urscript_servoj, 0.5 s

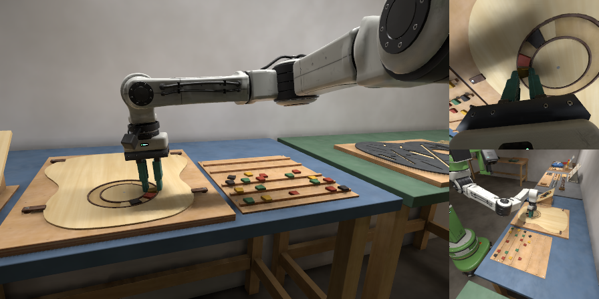R joints 22 79 -97 105 79 -92 103, 811 191 24, -3 -10 -99, 32 94 -11, 22. Torso joints 424. Base. Camera 167 315 295, 87 -42 -27, -43 -90 4
servoj([0.3816, 1.3834, -1.6871, 1.8260, 1.3796, -1.6112, 1.7924])
rq_move(196)
set_torso([0.424])
set_base([0.000, 0.000, 0.0000])

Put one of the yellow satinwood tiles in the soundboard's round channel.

servoj([0.3814, 1.3528, -1.6633, 1.8483, 1.3812, -1.6383, 2.0450])
rq_move(222)
set_base([0.000, 0.000, -0.0001])
